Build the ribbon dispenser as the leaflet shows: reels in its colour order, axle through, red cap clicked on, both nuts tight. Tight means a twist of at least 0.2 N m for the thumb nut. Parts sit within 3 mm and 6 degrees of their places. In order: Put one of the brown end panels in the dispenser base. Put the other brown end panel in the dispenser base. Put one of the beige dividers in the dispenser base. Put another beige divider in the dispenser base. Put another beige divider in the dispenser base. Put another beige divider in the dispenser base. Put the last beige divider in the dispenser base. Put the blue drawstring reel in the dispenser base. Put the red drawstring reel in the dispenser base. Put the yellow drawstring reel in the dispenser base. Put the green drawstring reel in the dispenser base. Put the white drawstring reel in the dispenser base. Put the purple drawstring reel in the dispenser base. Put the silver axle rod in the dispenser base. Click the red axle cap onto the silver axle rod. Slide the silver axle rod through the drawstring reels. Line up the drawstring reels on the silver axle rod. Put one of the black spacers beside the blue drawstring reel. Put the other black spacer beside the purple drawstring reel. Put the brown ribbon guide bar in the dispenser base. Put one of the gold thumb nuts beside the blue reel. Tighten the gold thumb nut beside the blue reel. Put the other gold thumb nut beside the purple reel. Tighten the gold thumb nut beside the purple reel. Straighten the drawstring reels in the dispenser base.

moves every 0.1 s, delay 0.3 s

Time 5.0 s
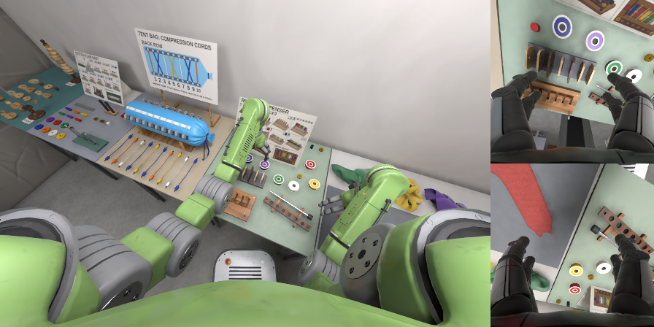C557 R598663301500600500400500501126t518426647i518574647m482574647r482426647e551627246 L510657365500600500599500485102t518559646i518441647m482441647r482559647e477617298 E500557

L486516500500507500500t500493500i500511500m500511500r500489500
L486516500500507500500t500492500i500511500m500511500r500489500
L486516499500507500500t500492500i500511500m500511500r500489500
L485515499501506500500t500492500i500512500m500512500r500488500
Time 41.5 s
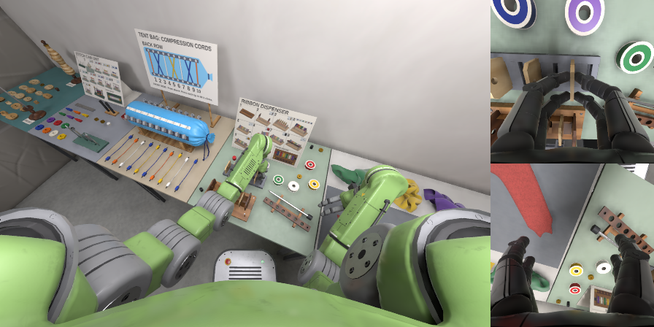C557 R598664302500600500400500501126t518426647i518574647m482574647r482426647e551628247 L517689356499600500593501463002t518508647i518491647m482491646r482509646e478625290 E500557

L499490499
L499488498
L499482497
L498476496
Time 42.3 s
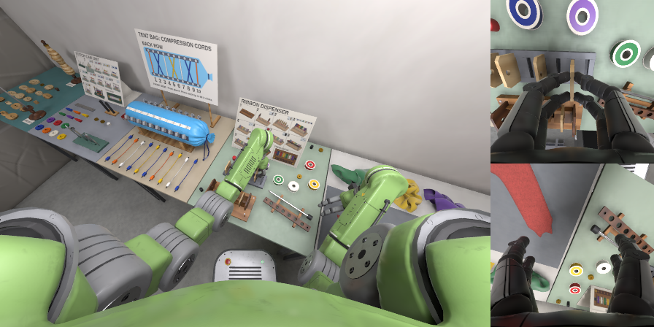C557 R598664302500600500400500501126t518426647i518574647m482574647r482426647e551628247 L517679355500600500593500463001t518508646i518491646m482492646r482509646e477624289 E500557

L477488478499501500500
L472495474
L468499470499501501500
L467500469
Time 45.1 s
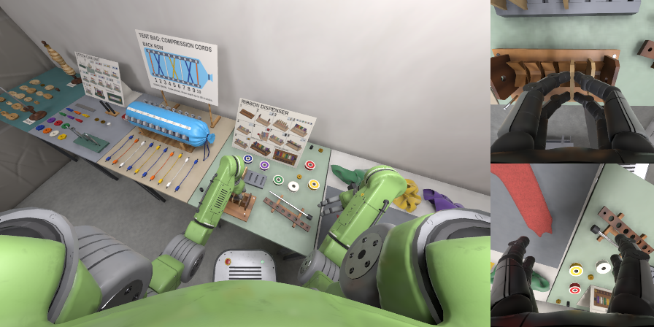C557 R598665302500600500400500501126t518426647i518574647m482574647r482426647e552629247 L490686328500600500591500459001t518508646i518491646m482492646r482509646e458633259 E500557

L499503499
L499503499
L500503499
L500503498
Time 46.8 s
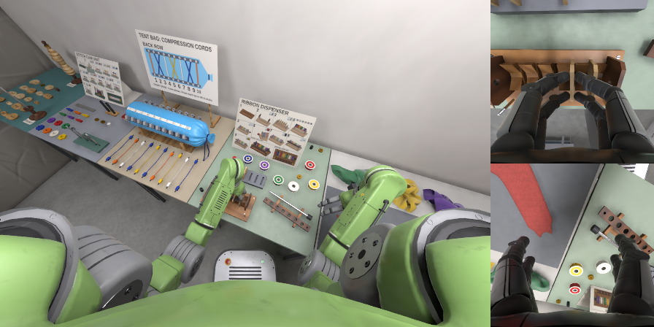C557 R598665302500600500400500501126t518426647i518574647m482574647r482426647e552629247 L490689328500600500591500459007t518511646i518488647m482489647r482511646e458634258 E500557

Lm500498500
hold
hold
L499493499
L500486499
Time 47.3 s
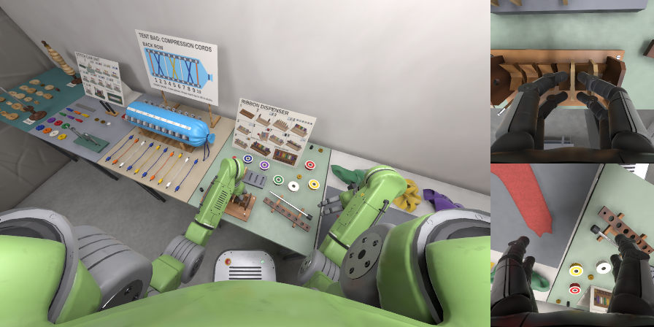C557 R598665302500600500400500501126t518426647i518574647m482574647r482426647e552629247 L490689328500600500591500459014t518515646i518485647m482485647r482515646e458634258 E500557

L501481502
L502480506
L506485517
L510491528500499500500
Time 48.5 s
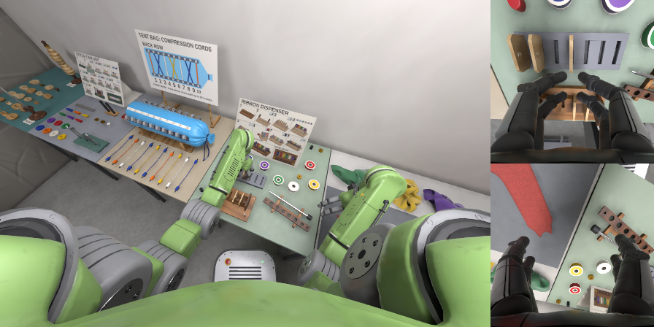C557 R598665301500600500400500501126t518426647i518574647m482574647r482426647e551629246 L500681357499600499592500461016t518516646i518484647m482485646r482515647e470624287 E500557

L499517502
L498515500
L499512498
L499508498
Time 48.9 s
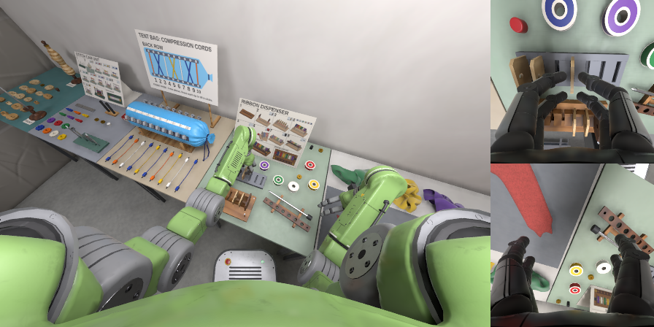C557 R598665301500600500400500501126t518426647i518574647m482574647r482426647e551629246 L502686362500600500592500462016t518516646i518484647m482485646r482515647e471623291 E500557

L500504498
hold
L499500499500500500500
hold
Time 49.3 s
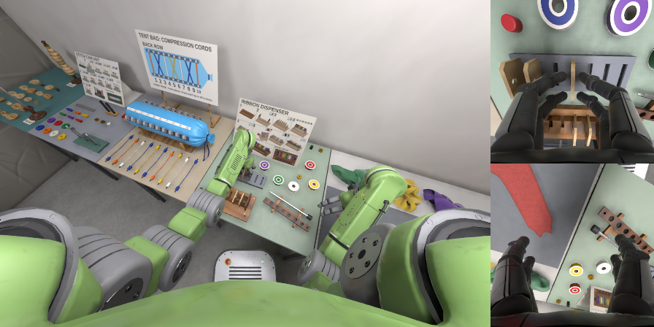C557 R598665302500600500400500501126t518426647i518574647m482574647r482426647e551629246 L502690362500600500592500462016t518516646i518484647m482485646r482515647e471624291 E500557

Lt500497500i500503500m500503500r500497500
Lt500498499i500504499m500503499r500497499
L499499499500499500500t500494498i500509497m500509497r500491497
Lt500496500i500504500m500504500r500496500
Li500503501r500497501
Lt500501501i500499501m500496501r500503501
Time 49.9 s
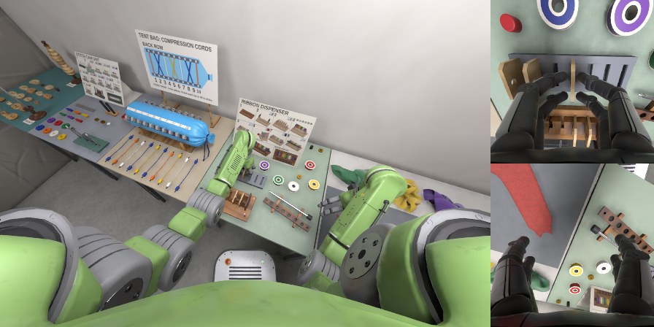C557 R598665302500600500400500501126t518426647i518574647m482574647r482426647e551629247 L501690362500600500593500462011t518514646i518487646m482487646r482513646e471624291 E500557

Lt500499499i500504498m500504498r500496498
Lt500494497i500510495m500510495r500490495
Lt500489495i500516492m500517493r500483493
hold
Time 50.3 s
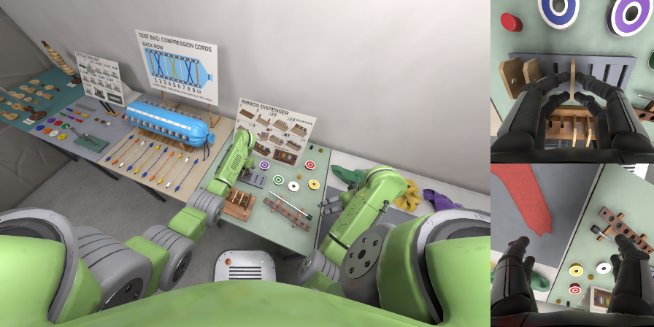C557 R598665302500600500400500501126t518426647i518574647m482574647r482426647e551629247 L501690362500600500593500463005t518511646i518490647m482489646r482510647e471624291 E500557

Li500514494
hold
hold
L499497499
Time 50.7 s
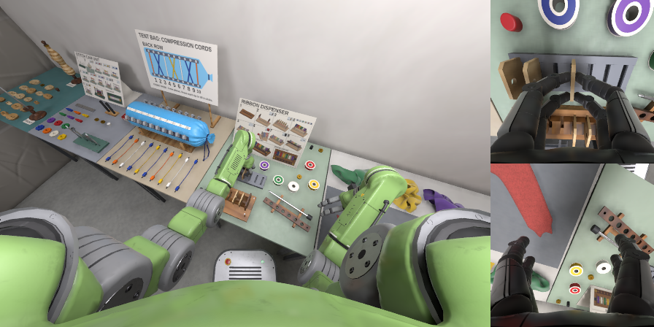C557 R598665302500600500400500501126t518426647i518574647m482574647r482426647e551629246 L501690362500600500593500463001t518509645i518492645m482492645r482508645e471624291 E500557

L499493499
L500489499
L500486498
L499479497
L498472496
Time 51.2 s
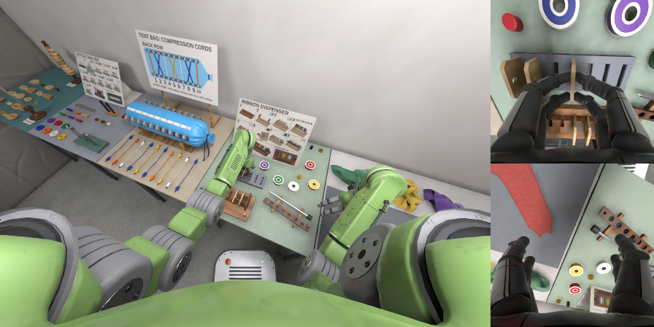C557 R598665301500600500400500501126t518426647i518574647m482574647r482426647e551629246 L501689362500600500593500463001t518509645i518492645m482492645r482508646e471624291 E500557

L497469494
L495469491
L490476483
L485484475
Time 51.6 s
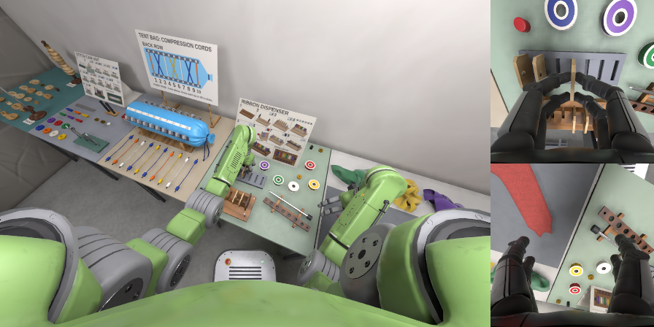C557 R598665301500600500400500501126t518426647i518574647m482574647r482426647e551629246 L501679361500600500593500463001t518509645i518492645m482492645r482508646e471622290 E500557

L480492468499501500500
L476498464
L474501461499501501500
L474501461499501501500
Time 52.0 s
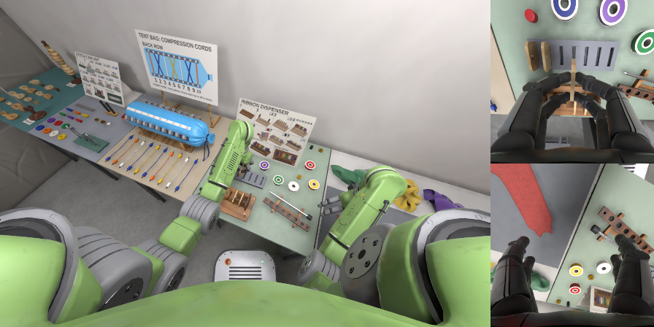C557 R598665301500600500400500501126t518426647i518574647m482574647r482426647e551629246 L498670355500600501593500463001t518509645i518492645m482492645r482508646e468622284 E500557

L478504466
L483509472499501501500
L489515483
L494520492
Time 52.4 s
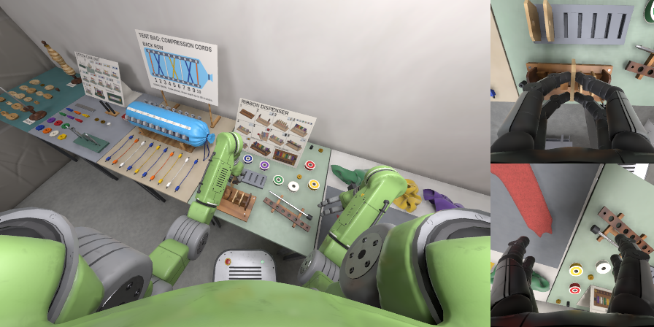C557 R599665302500600500400500501126t518426647i518574647m482574647r482426647e552629247 L486670338500600501592500461001t518509645i518492645m482492645r482508646e459626266 E500557

L497522496
L498520497
L499516497
L499511498
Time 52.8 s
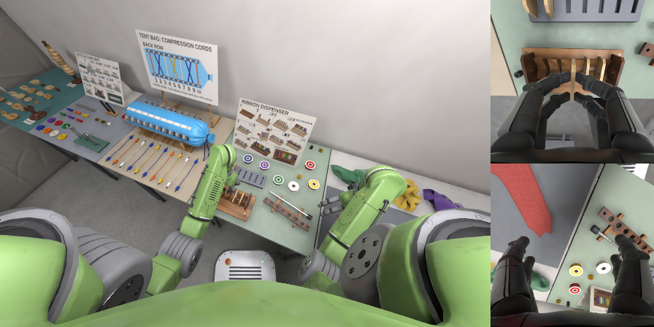C557 R598665302500600500400500501126t518426647i518574647m482574647r482426647e552629247 L482677332499600500592501460001t518509645i518492645m482492645r482508646e457630260 E500557

hold
hold
L500499499
hold
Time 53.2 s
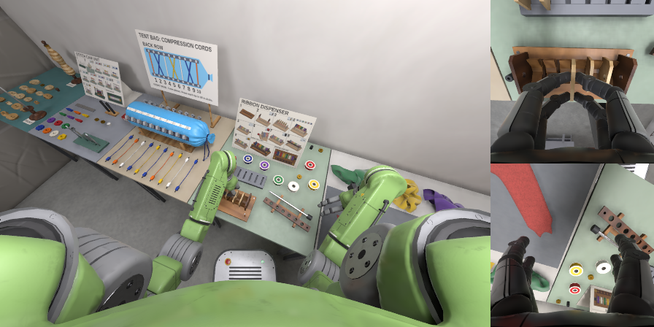C557 R598665302500600500400500501126t518426647i518574647m482574647r482426647e552629247 L482683331499600500592501460001t518509645i518492645m482492645r482508646e457632259 E500557

L500500499
L500503499500499500500
L500505499500498500500
L499506499500498500500
L499506500
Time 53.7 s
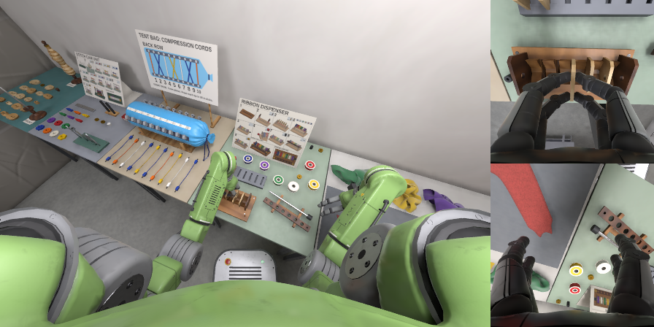C557 R598665302500600500400500501126t518426647i518574647m482574647r482426647e552629247 L482683331499600500592501460001t518509645i518492645m482492645r482508646e457632259 E500557

L499506500501499499500
L500505499
L500503498
L500502499500500500500
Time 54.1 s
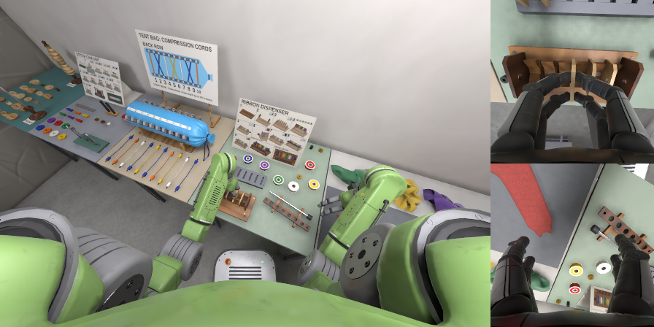C557 R598665302500600500400500501126t518426647i518574647m482574647r482426647e552629247 L482687331500600500593500463001t518509645i518492645m482492645r482508646e457633259 E500557

L499503499
L499503499
L499503499
L500503500
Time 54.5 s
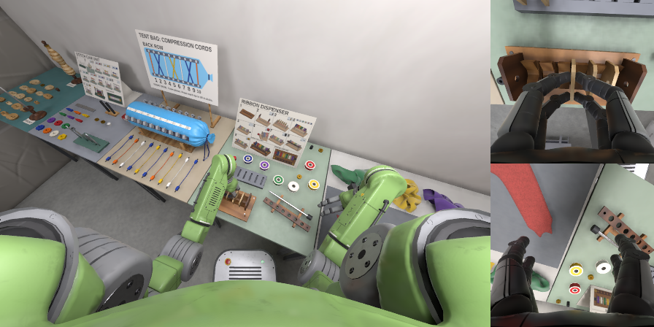C557 R598665302500600500400500501126t518426647i518574647m482574647r482426647e552629247 L482688331500600500593500463001t518509645i518492645m482492645r482508646e456633259 E500557

L500502500i500513494r500485492
hold
hold
hold
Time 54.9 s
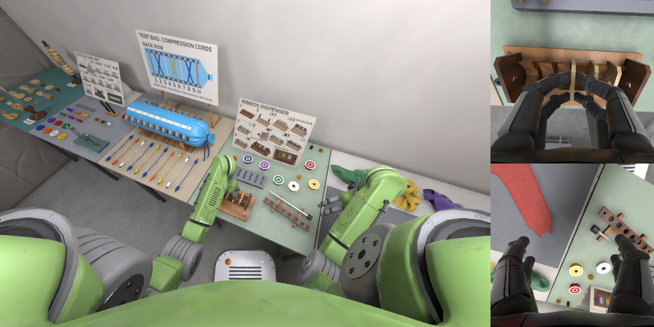C557 R598665302500600500400500501126t518426647i518574647m482574647r482426647e552629247 L482690331500600500593500463001t518509645i518492645m482491645r482508645e457634259 E500557

Lt500496499i500507498m500508497r500492497
Lt500499500i500501500m500501500r500499500
Lt500501500i500499500m500499500r500501500
Lt500501500i500498500m500498500r500501500
Lt500502499i500498499m500498499r500502499
Lt500502499i500498499
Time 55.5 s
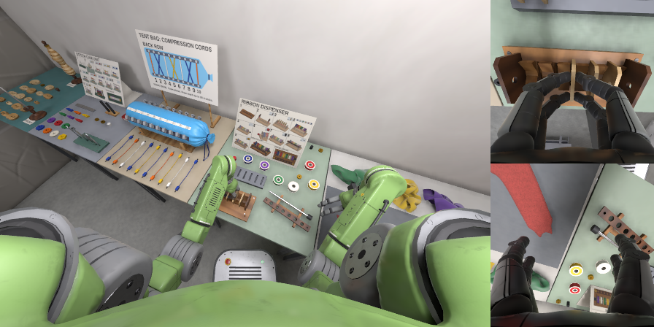C557 R598665302500600500400500501126t518426647i518574647m482574647r482426647e552629247 L482690331500600500593500463003t518510646i518491646m482491646r482509646e456634259 E500557

Lm500498500
Li500497501m500498501r500503501
Lt500502501i500497501m500497501r500503501
Li500497501r500503501
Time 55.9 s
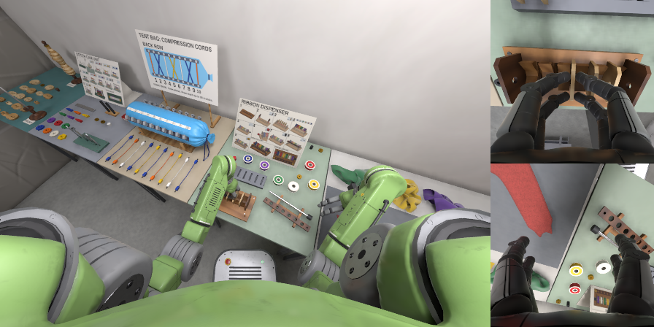C557 R598665302500600500400500501126t518426647i518574647m482574647r482426647e552629247 L482690331500600500593500463008t518513645i518489645m482489645r482511645e456634259 E500557

Lm500498501r500502501
Lt500501501i500498501r500502501
hold
L499497499i500499500m500499500
L499491499
L500485500
L500482501
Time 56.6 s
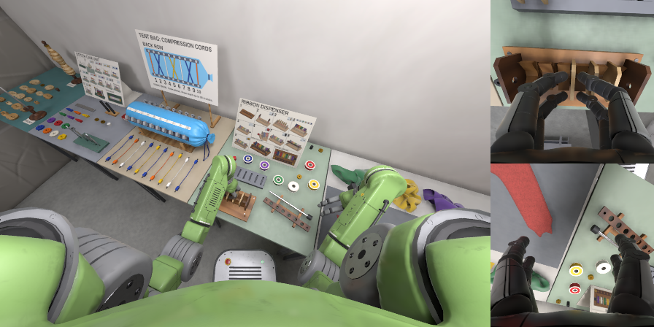C557 R598665302500600500400500501126t518426647i518574647m482574647r482426647e552629247 L482689331500600500593500463015t518515647i518485647m482485647r482515647e456634259 E500557

L501482507
L502486517
L503491527
L503496536
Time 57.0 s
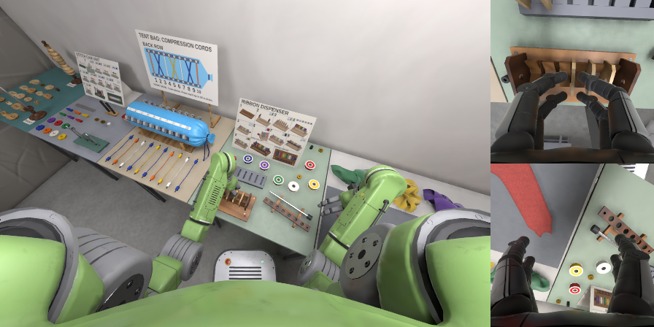C557 R598665302500600500400500501126t518426647i518574647m482574647r482426647e552629247 L482683332500600500593500463015t518515647i518485646m482484647r482515647e457631261 E500557

L503499540
L503498540500501500500
L503498539
L503499539
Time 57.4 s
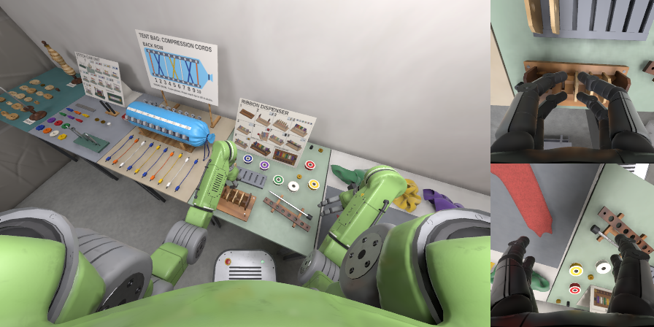C557 R598665302500600500400500501126t518426647i518574647m482574647r482426647e552629247 L484680345500600500593500463015t518515647i518485646m482484647r482515647e461628275 E500557

L503501534
L503505526
L502509516
L500513508
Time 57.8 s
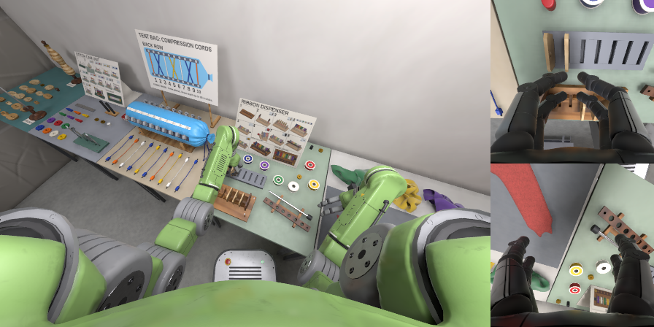C557 R598665302500600500400500501126t518426647i518574647m482574647r482426647e551629246 L485680360499600499593500462015t518515647i518485646m482484647r482515647e464624287 E500557

L500515502
L500515500
L500512499
L500508499
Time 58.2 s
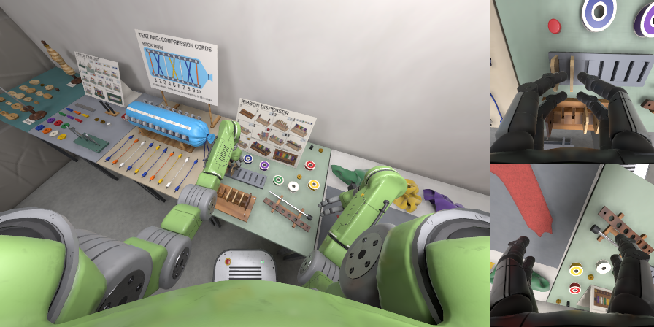C557 R598665301500600500400500501126t518426647i518574647m482574647r482426647e551629246 L486685369499600499593500462015t518515647i518485646m482484647r482515647e466621295 E500557

L499504499
L499502499
hold
hold
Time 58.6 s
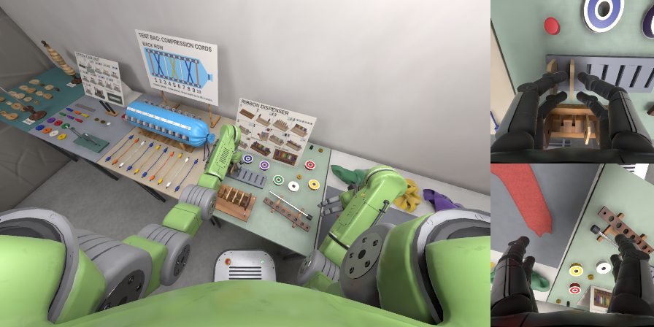C557 R598665301500600500400500501126t518426647i518574647m482574647r482426647e551629246 L487690369500600500593500462015t518515647i518485646m482484647r482515647e466622295 E500557

hold
Lt500499500i500501500m500501500r500498500
L498499499t500495498i500506498m500507498r500493498
Lt500498500i500502500m500502500r500498500
Lt500496500i500504500m500504500r500495500
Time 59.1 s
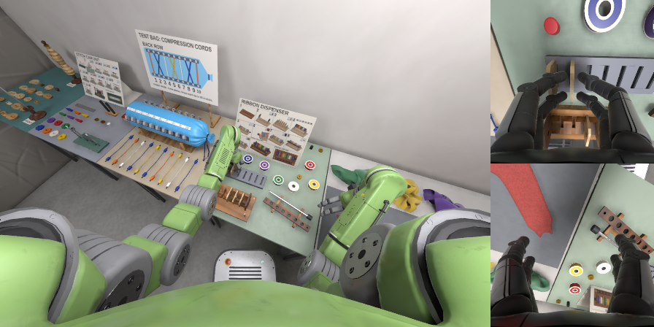C557 R598665301500600500400500501126t518426647i518574647m482574647r482426647e551629246 L486690369500600500593500462015t518515647i518485646m482484647r482515647e466623295 E500557

Lt500497501m500503501r500497501
Lt500496500i500504500r500496500
Lt500495500i500504500m500505500r500495500
Lt500499500i500501500m500502499r500498499
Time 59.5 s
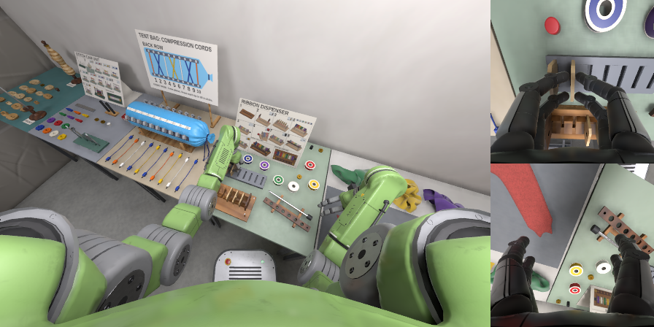C557 R598665301500600500400500501126t518426647i518574647m482574647r482426647e551629246 L486690369500600500593500462007t518511646i518488646m482488646r482511647e466623295 E500557

Lt500495498i500506497m500508496r500492496
Lt500492495i500513494m500514493r500486493
Lt500489494i500516492m500517492r500483492
hold
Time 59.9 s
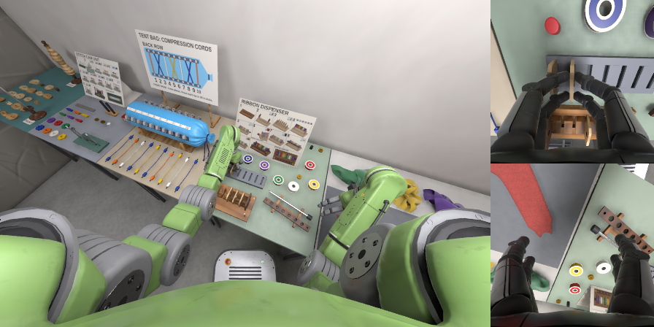C557 R598665302500600500400500501126t518426647i518574647m482574647r482426647e551629247 L486690369500600500593500462004t518509647i518490647m482490647r482509647e466623295 E500557

hold
L500497498
L500494498
L500490498
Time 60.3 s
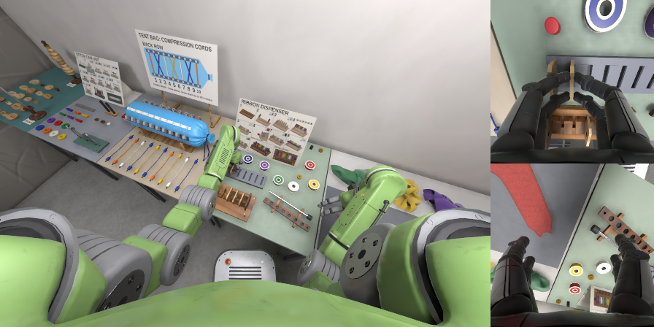C557 R598665301500600500400500501126t518426647i518574647m482574647r482426647e551629246 L486690369500600500593500462001t518508646i518491646m482491646r482508646e466623295 E500557

L499485499
L498479498
L497473496
L497469494
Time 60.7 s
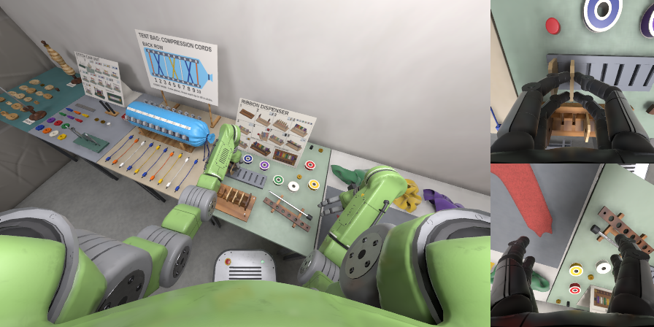C557 R598665301500600500400500501126t518426647i518574647m482574647r482426647e551629246 L486686369500600500593500462001t518508646i518491646m482491646r482508646e466622294 E500557

L495469491
L490476483
L483483475
L478492467499501500500
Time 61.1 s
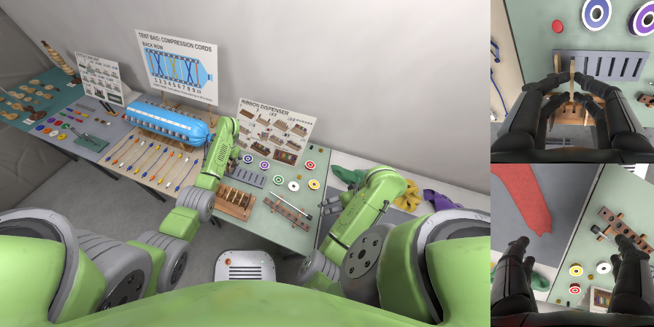C557 R598665301500600500400500501126t518426647i518574647m482574647r482426647e551629246 L485674367500600500593500462001t518508646i518491646m482491646r482508646e465620292 E500557

L475497462
L474500459
L475500460499501501500
L480504467
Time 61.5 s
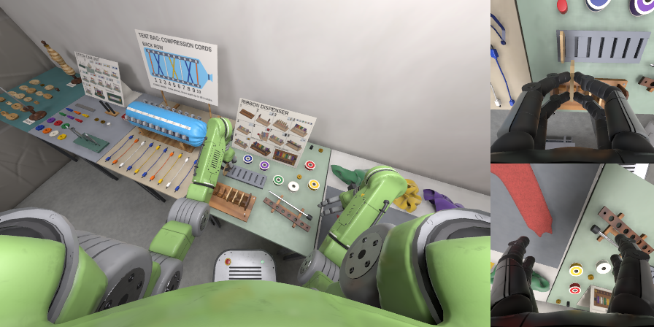C557 R598665301500600500400500501126t518426647i518574647m482574647r482426647e551629246 L476669354500600501592500461001t518508646i518491646m482491646r482508646e460622280 E500557

L485509474
L491516484
L495520492
Re500501500 L498521496e499504494
